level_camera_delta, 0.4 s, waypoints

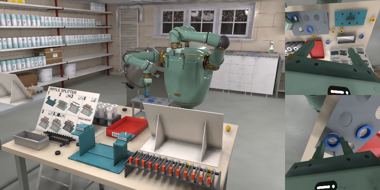R 34 490 1784, 0 100 0, 31 0 -95, 49. L 215 255 1593, 0 100 0, 74 0 -67, 110. Base. Camera 663, 0 27 96, 100 -1 0

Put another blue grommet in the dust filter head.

R501507497500500500494 L500500500
